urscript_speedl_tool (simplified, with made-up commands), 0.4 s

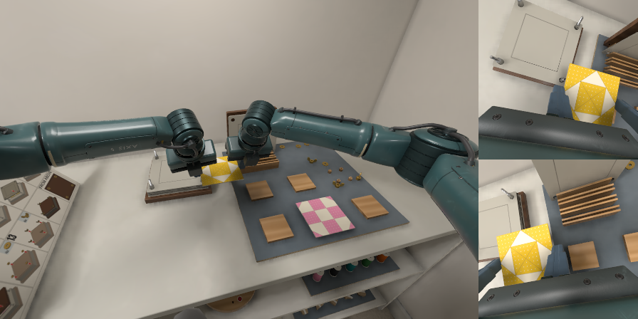R 8 392 482, -17 90 40, 97 7 25, 0. L -120 392 448, -6 90 42, 96 -6 28, 0. Base. Head -12 38. Camera 497, 0 61 79, 100 0 0

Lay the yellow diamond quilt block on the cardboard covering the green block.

right: speedl(in_tool([0.025, -0.032, 0.015, -0.01, -0.01, 0.02]), a=5)
right: rq_move(255)
left: speedl(in_tool([0.027, -0.030, 0.009, -0.02, 0.01, 0.01]), a=5)
left: rq_move(255)
set_base([0.000, 0.000, 0.000])
set_head([0.00, 0.00])
